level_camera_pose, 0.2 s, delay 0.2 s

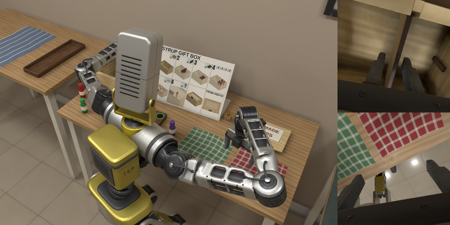R 273 959 815, 0 100 0, 68 0 -73, 110. L -239 1072 1499, 0 100 0, 86 0 -51, 30. Base. Camera 1150, 0 67 74, 100 0 0
R568740454500600500568500427110 L440768625500600500586500449030 B500500500

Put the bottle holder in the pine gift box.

L442749622500600500579500438041
